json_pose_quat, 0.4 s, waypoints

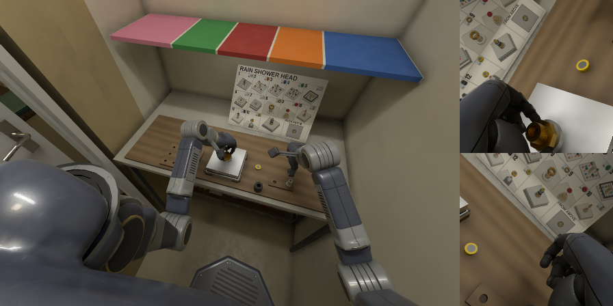R 521 -29 143, 0 -1 -100, 97 25 0, 32, tips 16 14 108, 16 79 109, 6 44 74, -10 40 66, -21 39 60. L 516 217 80, 0 0 -100, -87 49 0, 21, tips 14 -21 124, 15 -70 125, 7 -44 74, -10 -41 66, -21 -40 59. Camera 103 29 689, 56 24 -80, 39 -92 0
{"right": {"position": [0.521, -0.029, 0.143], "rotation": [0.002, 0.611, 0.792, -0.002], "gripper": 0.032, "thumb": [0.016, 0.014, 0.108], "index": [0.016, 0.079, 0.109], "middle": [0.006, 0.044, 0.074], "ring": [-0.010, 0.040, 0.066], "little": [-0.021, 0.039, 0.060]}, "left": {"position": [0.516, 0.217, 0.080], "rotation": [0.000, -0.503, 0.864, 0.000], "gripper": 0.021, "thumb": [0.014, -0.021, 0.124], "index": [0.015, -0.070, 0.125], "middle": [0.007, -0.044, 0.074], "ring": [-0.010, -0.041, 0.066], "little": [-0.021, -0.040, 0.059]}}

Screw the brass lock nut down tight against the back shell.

{"right": {"thumb": [0.015, 0.014, 0.108], "index": [0.016, 0.080, 0.109], "middle": [0.006, 0.043, 0.074], "ring": [-0.010, 0.040, 0.065]}, "left": {"gripper": 0.004, "thumb": [0.010, -0.032, 0.122], "index": [0.019, -0.060, 0.123], "ring": [-0.010, -0.041, 0.065]}}
